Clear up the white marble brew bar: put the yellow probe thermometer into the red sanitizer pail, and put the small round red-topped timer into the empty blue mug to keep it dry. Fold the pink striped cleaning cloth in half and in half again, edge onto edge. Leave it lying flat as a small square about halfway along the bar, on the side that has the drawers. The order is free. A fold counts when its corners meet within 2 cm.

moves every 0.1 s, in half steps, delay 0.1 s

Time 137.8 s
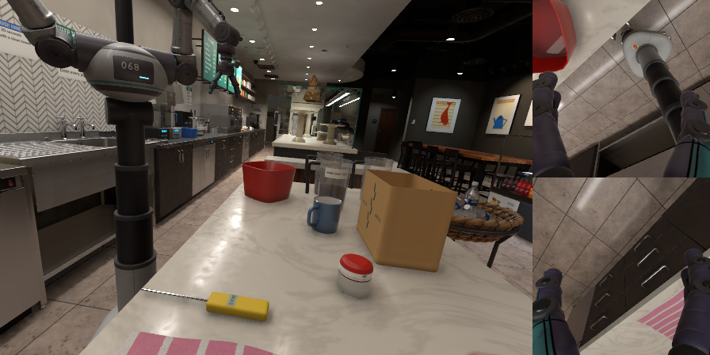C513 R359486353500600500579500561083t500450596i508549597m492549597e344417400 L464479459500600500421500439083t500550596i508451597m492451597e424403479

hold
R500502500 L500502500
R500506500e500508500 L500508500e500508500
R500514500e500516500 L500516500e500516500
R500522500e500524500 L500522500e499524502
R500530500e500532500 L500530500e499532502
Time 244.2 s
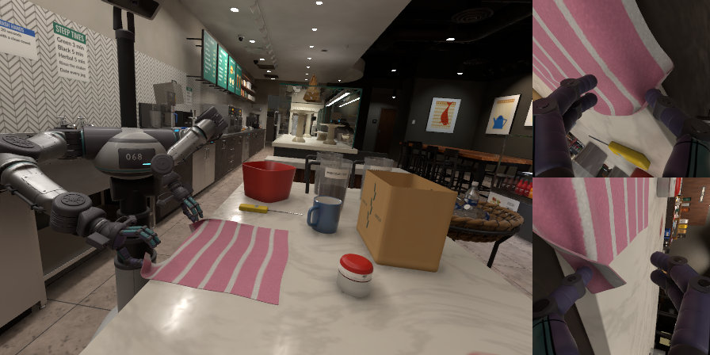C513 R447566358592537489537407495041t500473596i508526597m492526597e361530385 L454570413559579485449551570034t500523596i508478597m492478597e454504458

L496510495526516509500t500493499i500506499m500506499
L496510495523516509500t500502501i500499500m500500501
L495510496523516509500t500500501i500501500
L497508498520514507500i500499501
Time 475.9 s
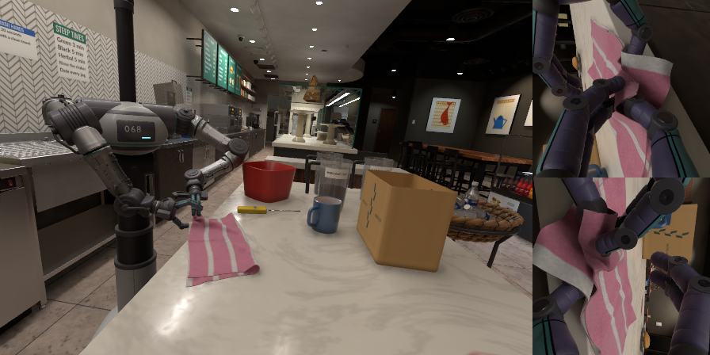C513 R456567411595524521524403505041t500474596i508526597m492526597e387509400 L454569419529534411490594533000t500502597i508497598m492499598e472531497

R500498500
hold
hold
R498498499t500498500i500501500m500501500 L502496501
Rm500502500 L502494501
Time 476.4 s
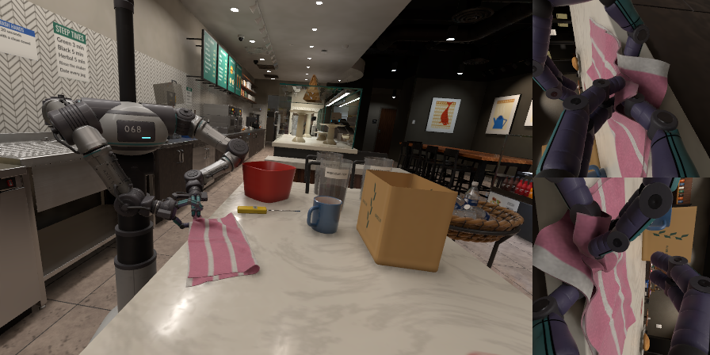C513 R456567411595524521524403505041t500474596i508526597m492526597e387509400 L454569419529534411490594533000t500502597i508497598m492499598e472531497

R498498499t500496500i500504500m500504500 L502492501
R498498499t500499500i500501500m500502500 L502490501
Rt500496500i500504500m500504500 L502490501
R499502502t500498500i500501500m500501500 L502488504
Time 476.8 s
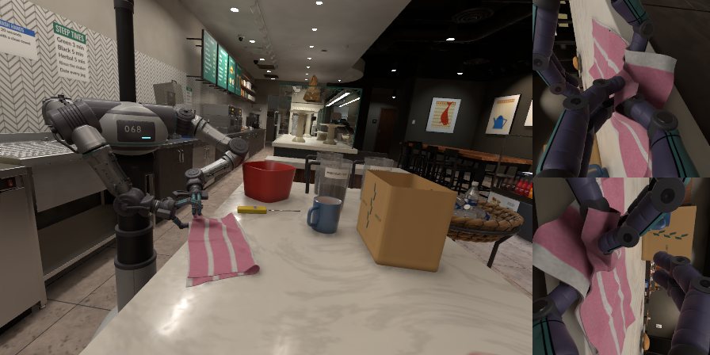C513 R456567411595524521524403505046t500471596i508528597m492528597e386509400 L454567419529534411490594533000t500502597i508497598m492499598e473530498

R500506500t500495500i500505500m500504500 L502486504
R502508501t500499500i500502500m500501500 L503486502
R502508501t500496500i500505500m500505500 L503488502
R502508501t500499500i500501500m500501500 L503488502
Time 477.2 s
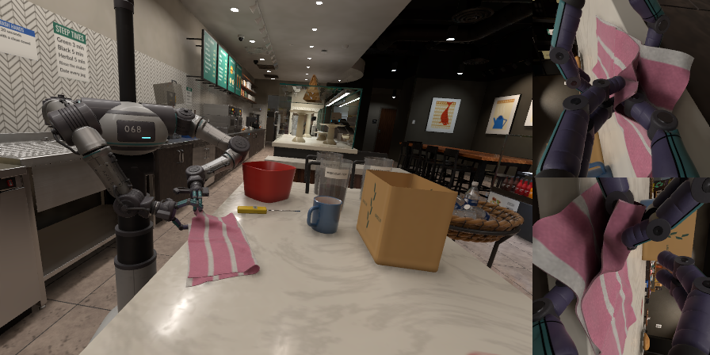C513 R456568411595524521524403505052t500468596i508531597m492531597e387510400 L455564419529534411490594533000t500502597i508497598m492499598e473528499

R500508500t500496500i500504500m500505500 L503486502
R500508500t500499500i500501500m500501500 L503486502
R502508501t500496500i500504500m500504500 L502488504
R502506501t500499500i500501500m500501500 L500490503
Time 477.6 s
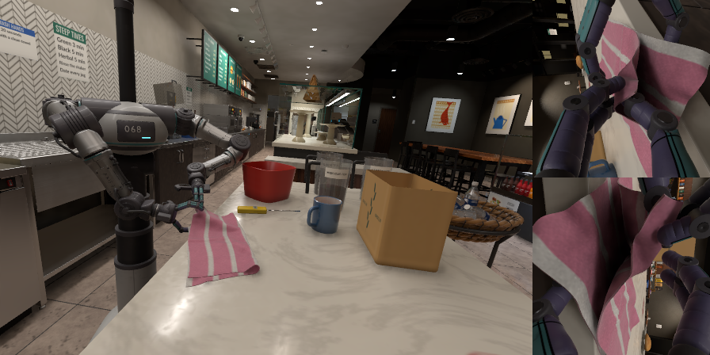C513 R456570411595524521524403505058t500465596i508534597m492534597e387512401 L455562420529534411490594533000t500502597i508497598m492499598e474527500

R500506500t500496500i500504500m500504500 L502492501
R501504498t500493500i500507500m500507500 L502492501
R501502496t500490500i500510500m500510500 L503494502
R499500492t500497500i500500499m500500499 L504496501
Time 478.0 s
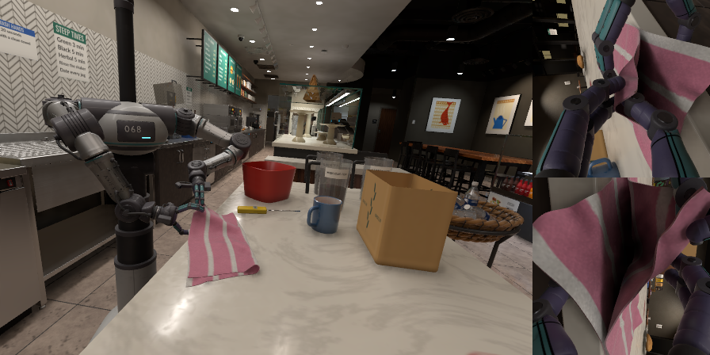C513 R457571411595524521524403505065t500462596i508538597m492538597e387513401 L456560420529534411490594533000t500502597i508497598m492499598e474526500

R497496488t500499500i500500499m500500499 L503496500
R497490488i500499500m500499500 L503496500
R499482492m500502500
R500476497t500503500i500499500m500499500 L503498500
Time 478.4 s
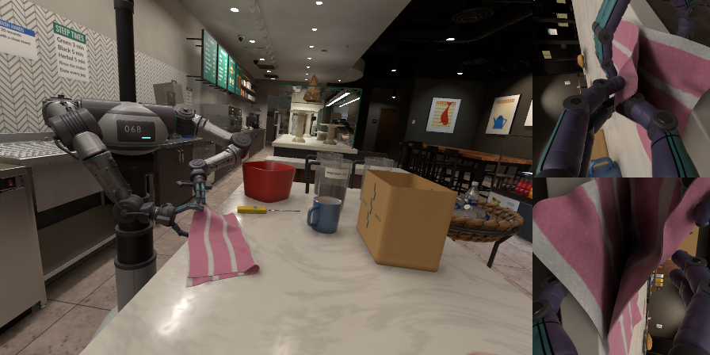C513 R456570408595524521524403505073t500457596i508541597m492541597e386511400 L457559420529534411490594533000t500502597i508497598m492499598e474525501

R500474500t500506501i500494501m500494501 L504496498
R502476501t500501500i500499500m500499500 L504496498
R503482502t500502500i500498500m500498500 L504496501
R504488501t500503500i500498500m500497500
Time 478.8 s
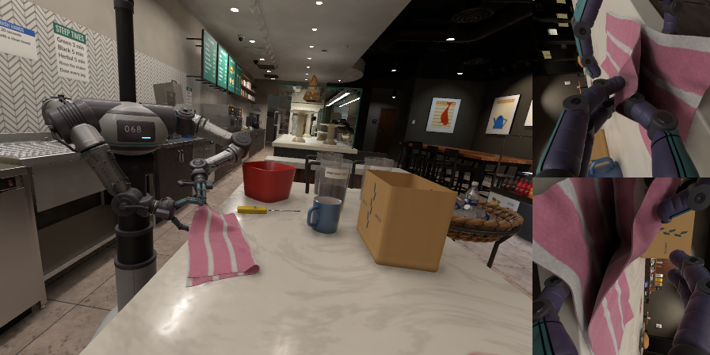C513 R457565408595524521524403505067t500460597i508539597m492539597e386507400 L457559420529534411490594533000t500502597i508497598m492499598e475524501

R504494501t500499500i500500499m500499500 L501502498
Rt500502500i500497500m500497500 L498506496498500499500
R502502501t500501500i500499500m500499500 L496510492
R503504502t500507500i500495500m500494500 L494514491498500499500
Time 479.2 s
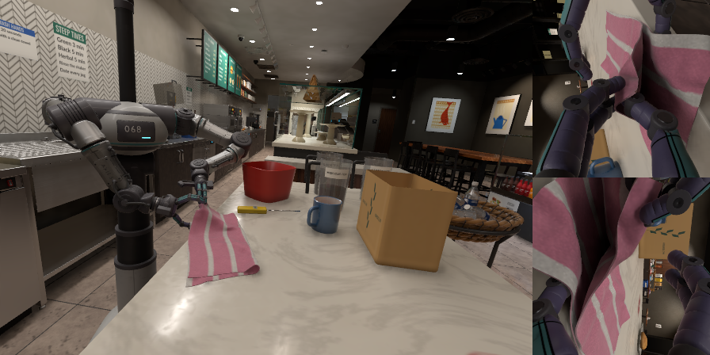C513 R457564408595524521524403505065t500461597i508537597m492537597e386507400 L458559420529534410490594532000t500502597i508497598m492499598e475525501

R504502501t500501500i500498500m500498500 L494516491
R504502501t500503500i500495500m500496500 L496514492497500500500
R504502501i500497500 L496514492
R504502501t500503500i500496500m500497500 L496514492498500499500
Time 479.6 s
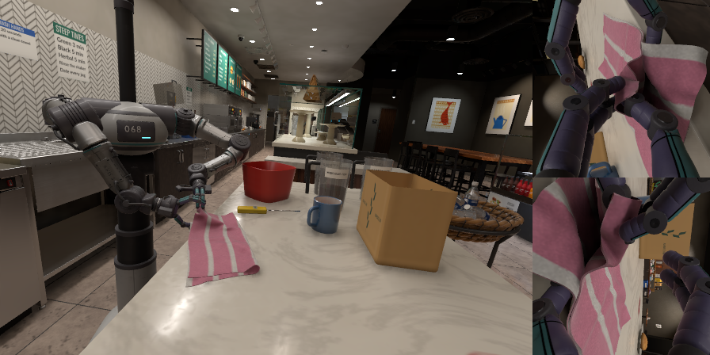C513 R458565409595524521524403505057t500465597i508533597m492533597e387508400 L457563418529532410490595531000t500502597i508497598m492499598e473528498

R502502501 L495512494498500499500e494516495
R502502501t500500499m500499500 L496510495
Rt500506500i500494500m500494500 L500504497498500499500
Rt500501500i500499500m500499500 L500500500
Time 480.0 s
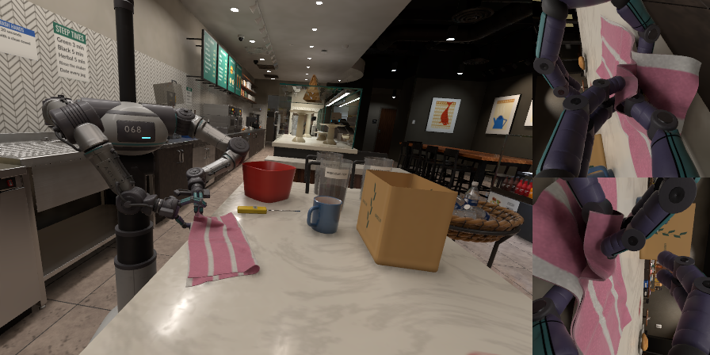C513 R459565409595524521524403505052t500467596i508530597m492531597e387508401 L456565416529531410491595530000t500502597i508497598m492499598e473530497

Rt500504500i500496500m500497500
Rt500499500i500502500m500502500
Rt500498500i500504500m500503500
R494500498i500504500 L500498500
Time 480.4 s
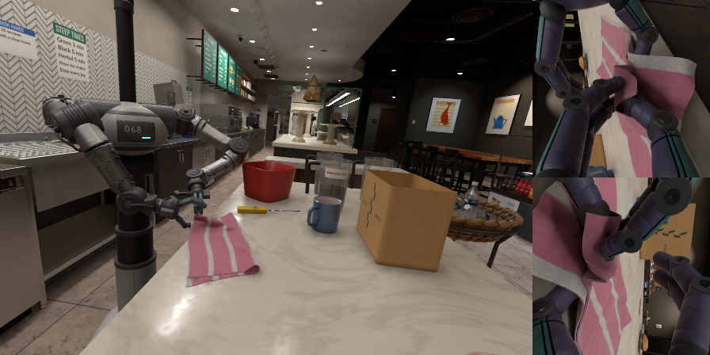C513 R459565409595524521524403505048t500469596i508529597m492529597e387508401 L456565416529531409491595530000t500502597i508497598m492499598e472530497

R487500498 L499496502502500501500
R484502495t500497500i500503500m500503500 L499494504
R484506495t500498500i500502500m500502500 L500492507502500501500
R490510497t500495500i500505500m500505500 L500492507
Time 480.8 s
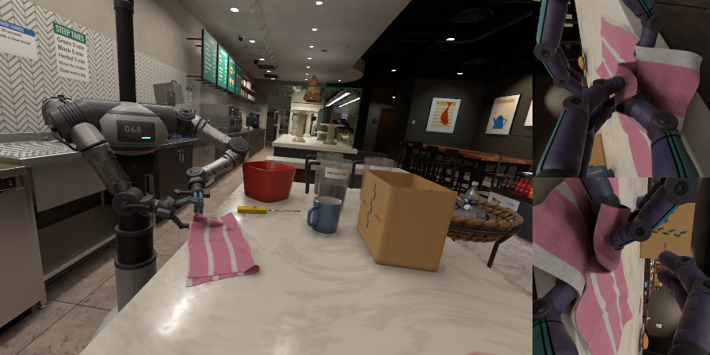C513 R456565408595524521524403505054t500467596i508532597m492532597e386508400 L456565417529532410491595530000t500502597i508497598m492499598e473530497

R497512498t500499500i500502500m500502500 L498492506503500500500
R501512498t500496500i500504500m500504500 L498492506
R501512498t500499500i500501500m500501500 L498492506502500501500
R500514500t500496500i500504500m500504500 L499492504502500501500
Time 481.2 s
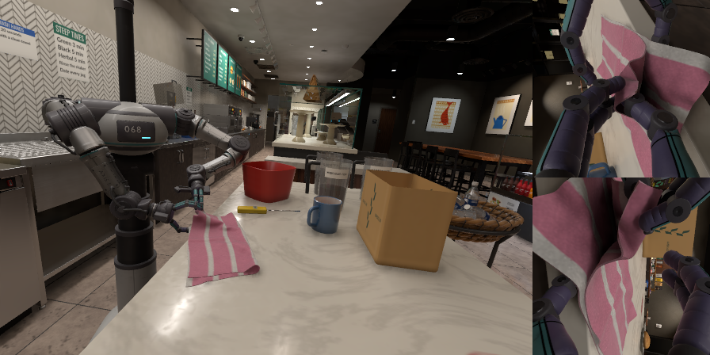C513 R456568407595524521524403505061t500463597i508536597m492536597e386511400 L456563418529533410490594532000t500502597i508497598m492499598e473528499

R501512498t500499500i500501500m500501500 L499494504
R498514499t500496500i500504500m500504500
R497514498t500499500i500502500m500502500
R490510497t500495500i500505500m500505500
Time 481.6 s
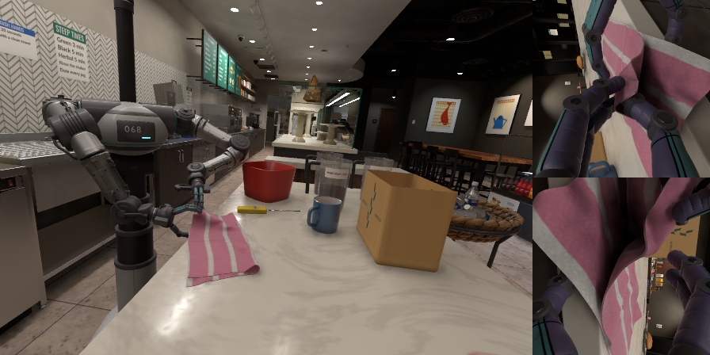C513 R456571407595524522524403505066t500461597i508538597m492538597e386513400 L456562419529534410490594532000t500502597i508497598m492499598e474527499

R478508496499500502500t500499499i500501499m500502499
R468506496499500504500t500498499i500502499
R462502497499500504500t500502500i500499500
R470490498498500506500t500504500i500498500m500499500
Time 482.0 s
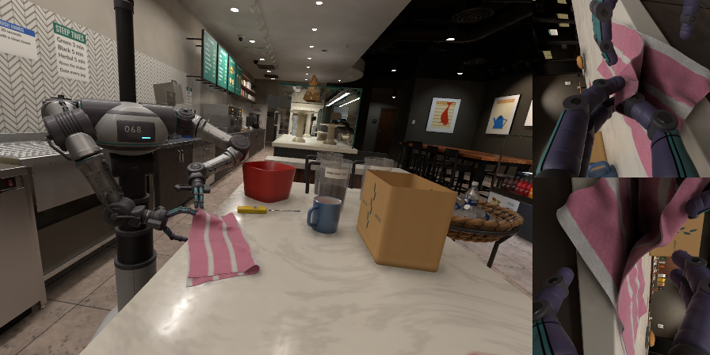C513 R450573406594526521526404506070t500459596i508540597m492540597e384512398 L456562419529534410490594532000t500502597i508497598m492499598e474527499

R480478500499502509500t500503500m500498500e489466487
R492466504499504512500e491454491 Le499502502
R501460506499504512500t500506501i500494501m500493501
R504462505497504510500t500501500i500497500m500497500
